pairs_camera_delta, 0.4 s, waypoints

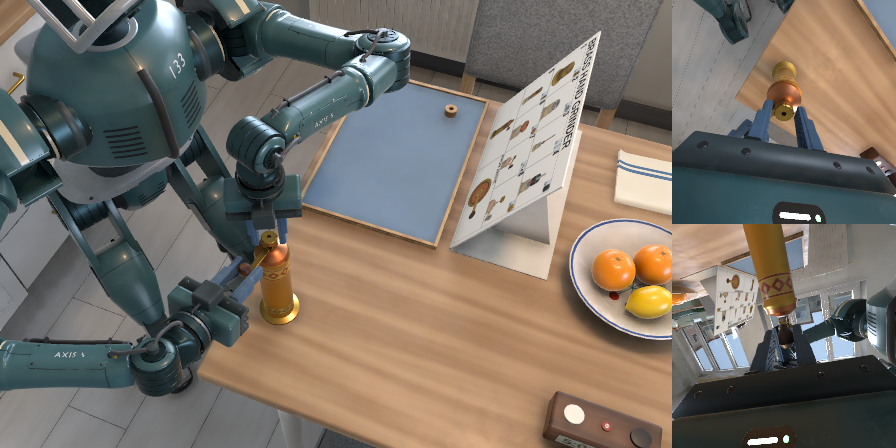R -139 72 1027, 48 -57 67, -87 -40 29, 25. L -106 18 1051, 0 59 81, 100 -6 4, 32. Base. Camera 1843, 0 -59 -81

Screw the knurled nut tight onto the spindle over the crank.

R: position x=+0 y=+0 z=+0 | L: position x=-1 y=+0 z=+0 rotation rx=+0.0 ry=-33.1 rz=-45.4 | base forward=+0 left=+0 turn_left=+0.0
